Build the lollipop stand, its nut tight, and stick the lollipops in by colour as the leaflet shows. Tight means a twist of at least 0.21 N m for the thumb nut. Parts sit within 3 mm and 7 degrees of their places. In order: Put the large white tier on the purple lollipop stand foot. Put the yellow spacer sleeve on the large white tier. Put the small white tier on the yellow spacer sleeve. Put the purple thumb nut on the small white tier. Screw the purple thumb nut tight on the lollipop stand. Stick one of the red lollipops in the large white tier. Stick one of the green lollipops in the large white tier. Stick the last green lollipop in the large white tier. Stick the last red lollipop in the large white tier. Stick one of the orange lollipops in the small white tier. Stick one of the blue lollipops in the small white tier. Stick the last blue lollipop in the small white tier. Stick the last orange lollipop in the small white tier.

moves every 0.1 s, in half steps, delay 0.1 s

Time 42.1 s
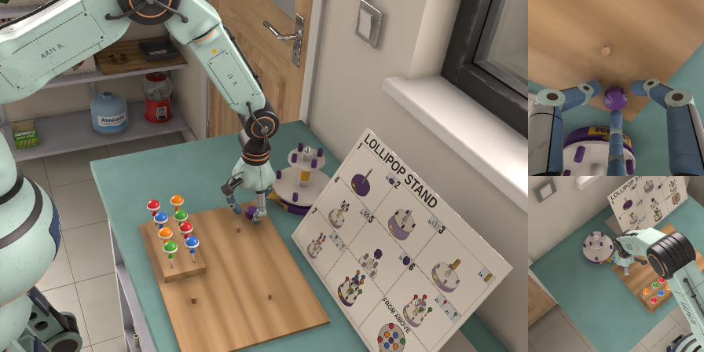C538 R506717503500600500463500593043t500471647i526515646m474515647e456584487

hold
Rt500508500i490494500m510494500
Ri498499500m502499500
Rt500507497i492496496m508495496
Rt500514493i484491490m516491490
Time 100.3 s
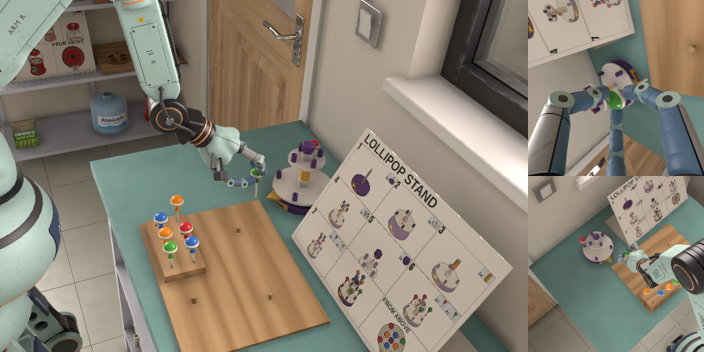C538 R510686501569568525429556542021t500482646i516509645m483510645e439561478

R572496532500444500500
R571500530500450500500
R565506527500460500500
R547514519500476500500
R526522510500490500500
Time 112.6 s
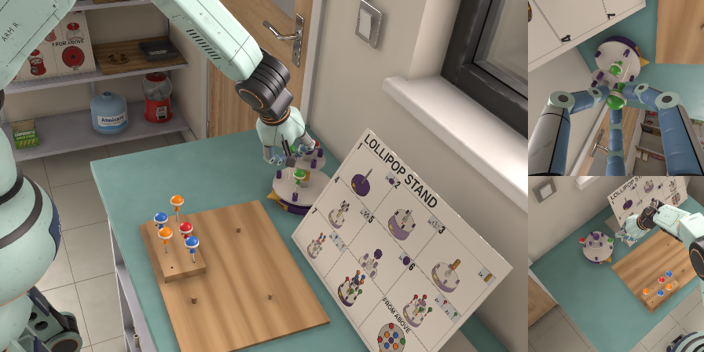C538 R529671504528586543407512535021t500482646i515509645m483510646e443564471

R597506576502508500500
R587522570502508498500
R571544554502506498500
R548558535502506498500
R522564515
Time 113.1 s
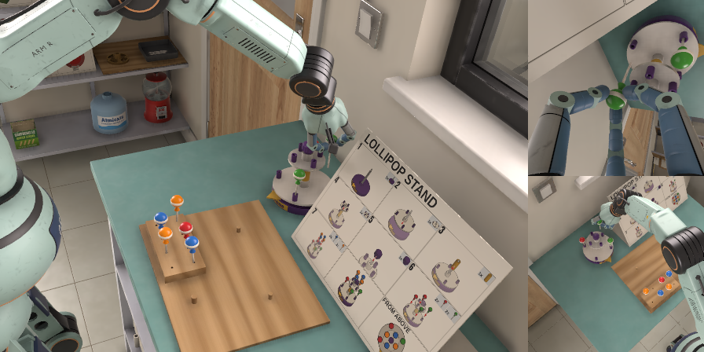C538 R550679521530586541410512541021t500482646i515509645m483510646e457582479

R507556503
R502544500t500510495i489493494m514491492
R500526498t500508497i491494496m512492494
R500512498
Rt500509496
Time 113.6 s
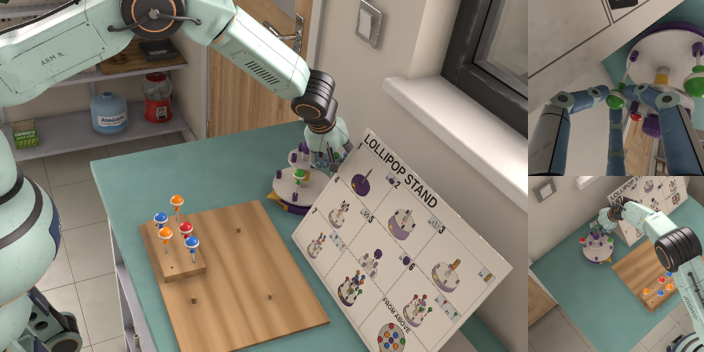C538 R550689521531586542410512542022t500481646i516509646m483510646e460587480

hold
hold
R502506502501500504500i491495496m510493495
R505510503501500508500
R502510502499500506500
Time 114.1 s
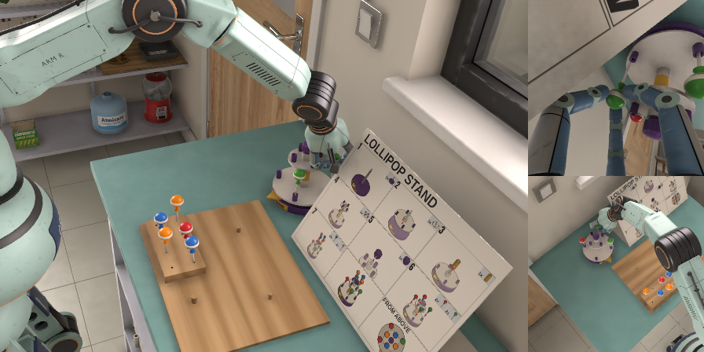C538 R551690521528586542410510542022t500482646i516509646m483510646e461589480

hold
hold
R500498500
R502498500500500502500
R502498502498500502500
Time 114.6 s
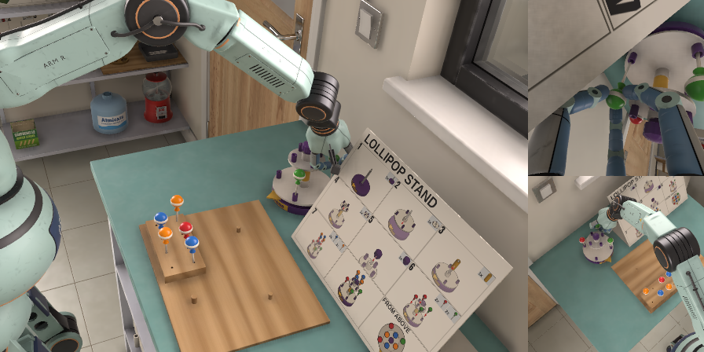C538 R551690521527587541410508542022t500482646i516509646m483510646e461590480

R502500502496500503500
R500502502496500503500
R500506500
R500508500
R500508500
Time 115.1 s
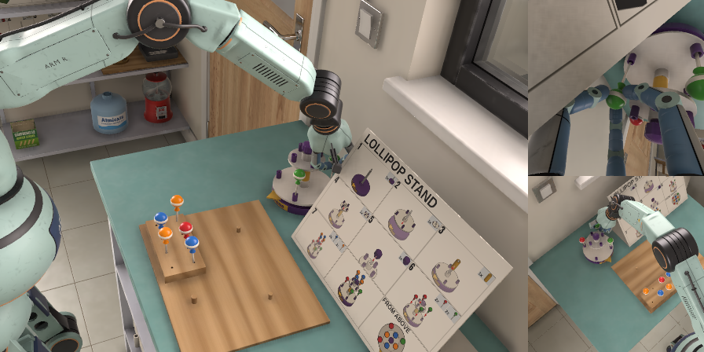C538 R551691521526588539409508542022t500482646i516509646m483510646e462591481

R500508500
R500508500
R500510500
R500510500
R500510500
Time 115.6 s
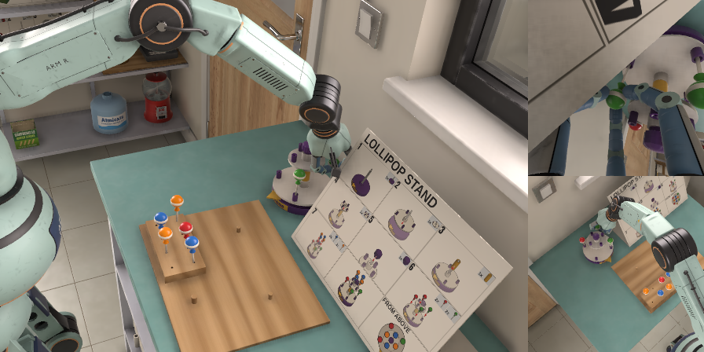C538 R551694521526588540409508542022t500482646i516509646m483510646e462593481

R500510500
R500510500t500508497m510492495
R500508502
hold
R500504500t500510496i491494495m512492494
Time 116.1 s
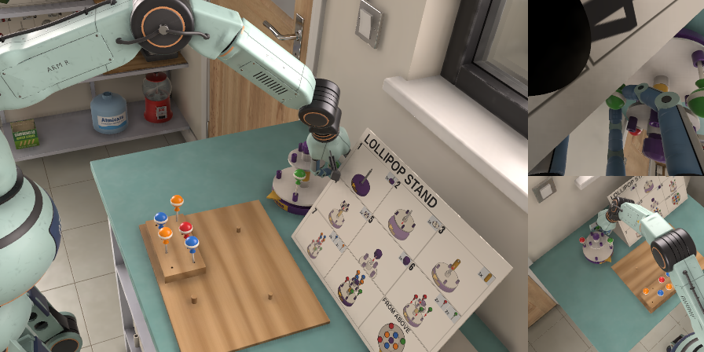C538 R551695521526588540409508542022t500481646i515509646m482509646e463594481

Rt500511495i490494495m513491493
Ri489493494m514491492
Rt500508496i492495496m511493494
Rt500503499i497498499m504498499
Rt500499500i501501500m499501500
Rt500497500i503502500m497502500
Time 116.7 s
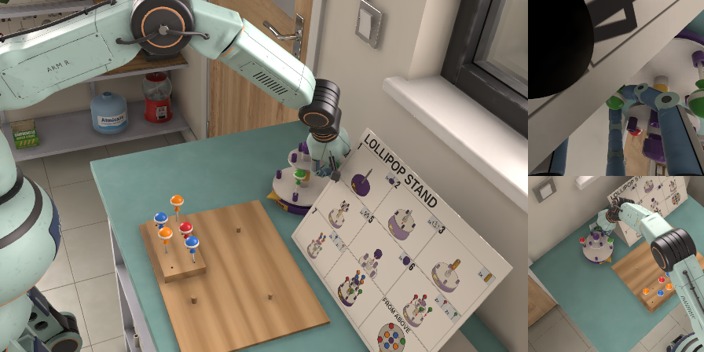C538 R551696521526588540409508542023t500480646i516509646m481510647e463594481

Rt500495500i504502500m496502500
hold
Ri503501500m499501500
Rt500499500i502501501
R500498500t500499500i502501501
R497490496i502501501
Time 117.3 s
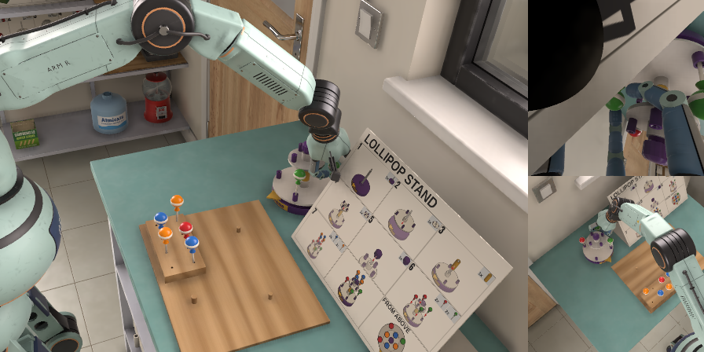C538 R551696521526588540409508542033t500475646i521512646m478512647e463594481

R495482493m500501500
R494472489
R492464489
R497458492
R502454498
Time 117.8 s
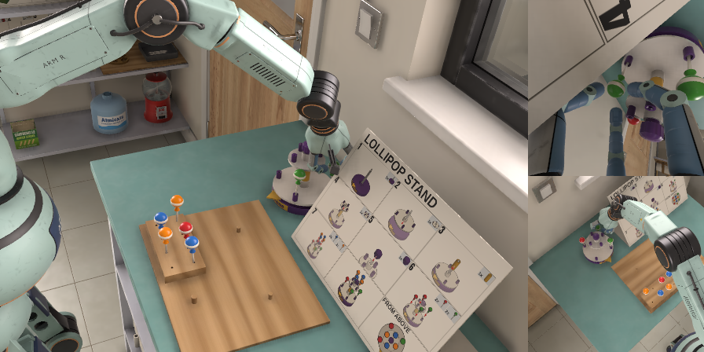C538 R550688519526588540410508542034t500475646i522512647m478513647e460588480

R504442501502498502500
R504424501
R499406496
R493394491502502502500
R478398473505510507500
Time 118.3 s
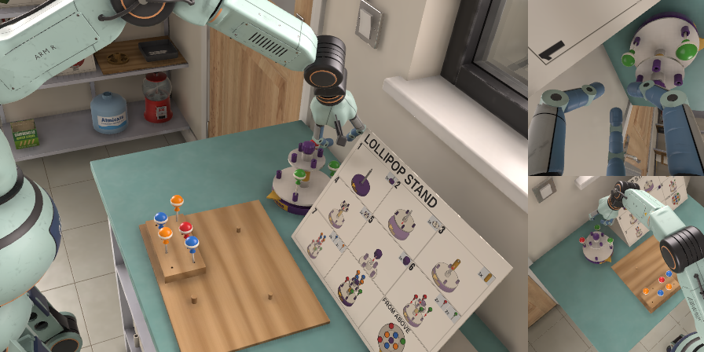C538 R550665518525588541409507542034t500475646i522512647m478513647e454578478

R460422451510516515500
R443476434517524520500
R432532423522532523500
R427558422522538525500
R423560423522540525500
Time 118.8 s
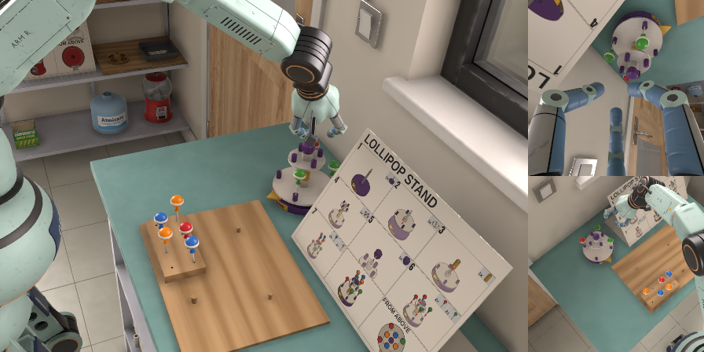C538 R534662501522584549424483563034t500475646i522512647m478513647e445565468

R418554428520540523500
R414550428515542522500
R411548431511542521500
R407546435511542521500
R402544440510544523500
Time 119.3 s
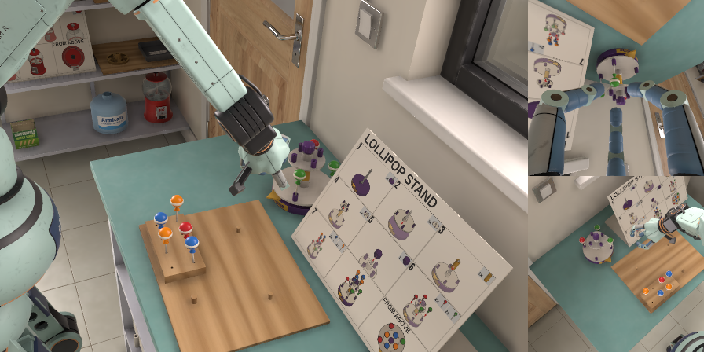C538 R510676482527581552460460582034t500475646i522512647m478513647e438559458

R398542443508542523500
R395538449505540521500
R396534455503540522500
R401528462501536520500
R411526471501530518500
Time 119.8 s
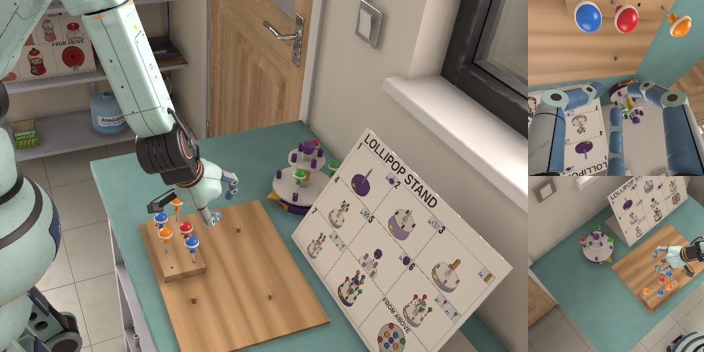C538 R482686469531584546502451587034t500475646i522512647m478513647e430553452

R426526481500526516500
R442526491500520514500
R464528499500512510500
R484528504499506504500
R497518505
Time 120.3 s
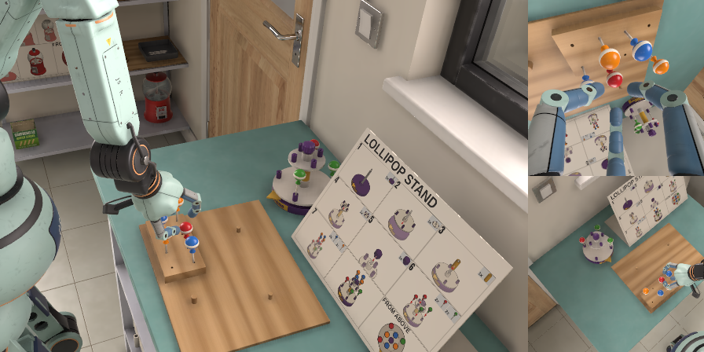C538 R469693466529586541521452585034t500475646i522512647m478513647e431554450

hold
R500500500
hold
R502502502
R507518509
R511534517
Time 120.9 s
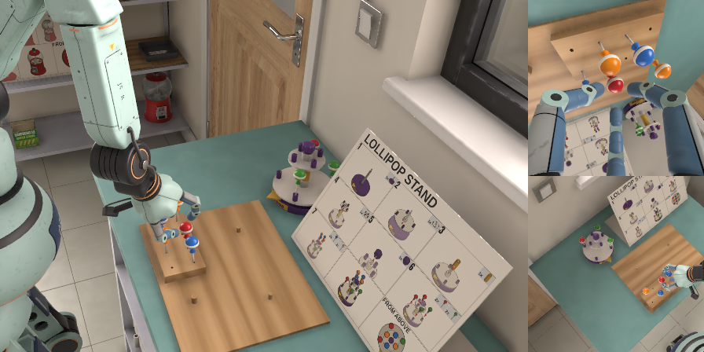C538 R469694467529586541521453585034t500475646i522512647m478513647e433556451

R511538517
R508530513
R505516505500500500500
hold
hold
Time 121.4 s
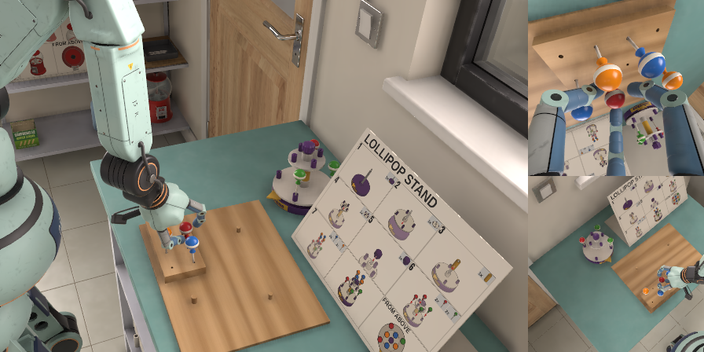C538 R471702470529587541521453585034t500475646i522512647m478513647e440561451

hold
Rt500505500i496498500m504497500
hold
Rt500505500i495497500m505497500
Ri497498499m503498499
Rt500507497i490494495m510494495
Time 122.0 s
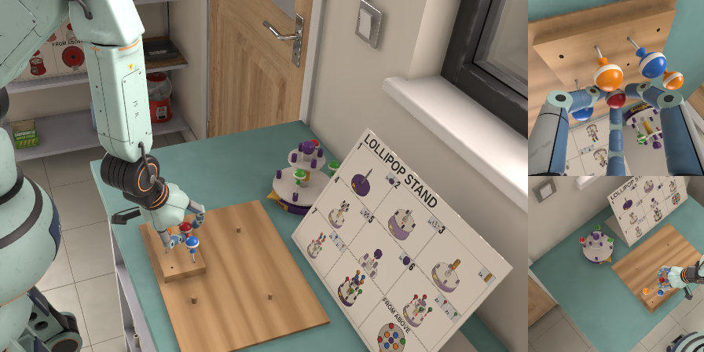C538 R471701470529587541521453585025t500480647i518510647m481511647e440561451

Rt500511495i486492492m515491492
R500492500i487493493
R500474500t500511495
R508458511
R523450529500498500500
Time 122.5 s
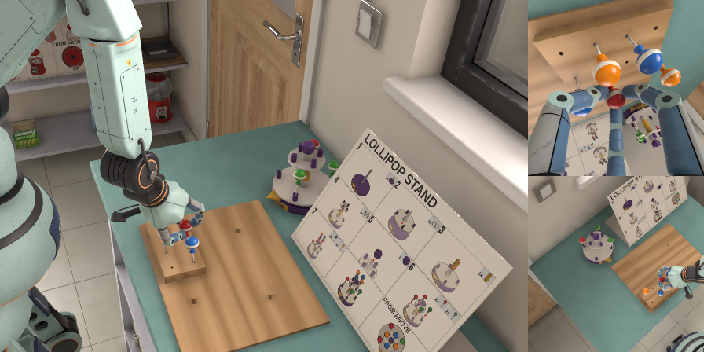C538 R471698470529587541521453585022t500481646i516509645m483510646e435557453

R542454552500494500500
R560468576500488502500
R575480592502484502500
R580486597502482502500
R580488597502480502500t500512494i486492492m515489491
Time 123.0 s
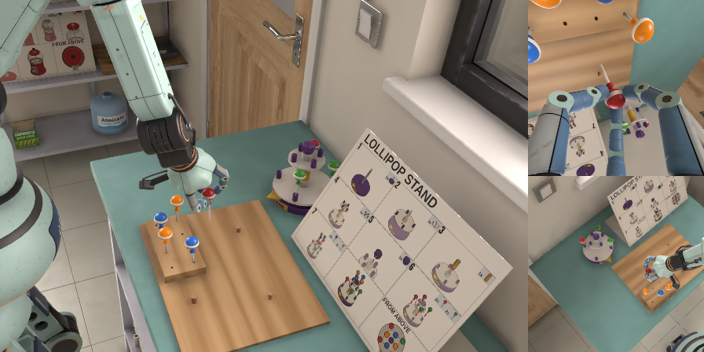C538 R486688489524587543514453587022t500481646i516509645m483510646e434556465

R580488599504478499500t500514493i484491491m517488490
R580490599504478499500t500515492i482490490m519487488
R578490597502480500500
R573490592502482502500
R567492583502486502500
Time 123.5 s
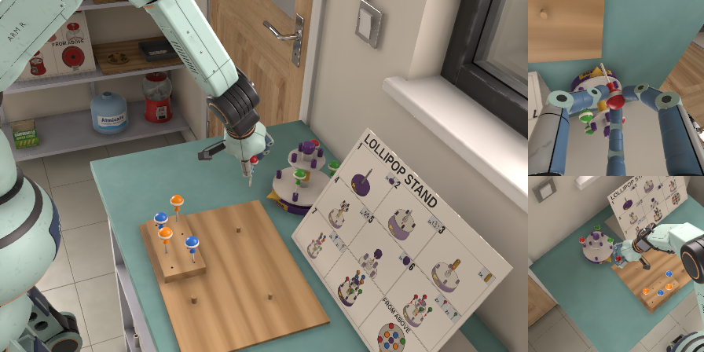C538 R507685516513587548497452588021t500481645i515509645m483510646e444566477

R557498570502490500500
R545504558504492497500
R532512540
R517522520
R505520507500500500500t500513494i487492493m516488490
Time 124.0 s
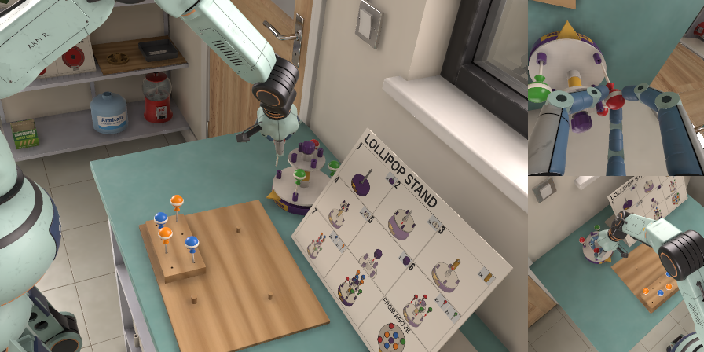C538 R520687531509586550490451587021t500481645i515509645m483510646e451576483

R500510502t500510495i490494495m513490492
hold
R500500498
Rt500511495
hold
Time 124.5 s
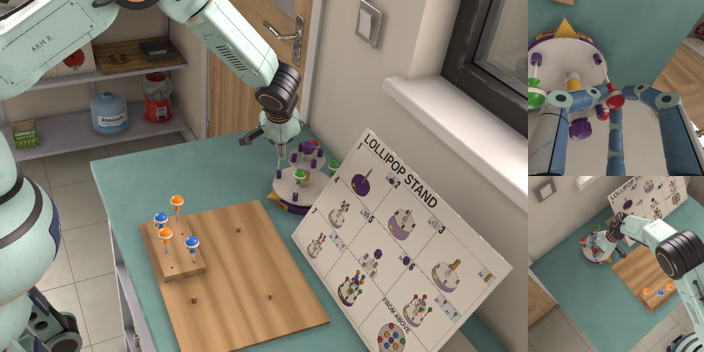C538 R520689532509586550490451587021t500481646i515508645m483509646e452576483

R500500500502500498500
R498504500501500494500
R496508501500500490500
R496508501499500492500
R498508498
